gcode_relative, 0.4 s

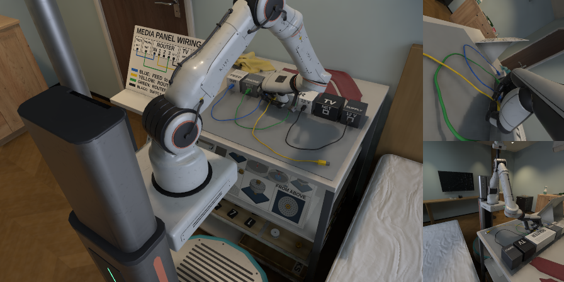R 665 27 30, 38 25 -89, 0 96 27, 0, tips 27 56 151, 27 78 155, 9 62 101, -14 57 91, -30 56 81. Base. Camera -373 -469 797, 59 48 -65, 58 -81 -8

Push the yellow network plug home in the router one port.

G91 G1 X3.6 Y-0.4 Z-0.1
M100 (thumb) 0.3 1.0 0.8
M100 (index) 0.6 -1.6 -0.9
M100 (middle) 0.2 0.2 -5.5
M100 (ring) 0.2 0.7 -6.2
M100 (little) -0.6 1.8 -4.2
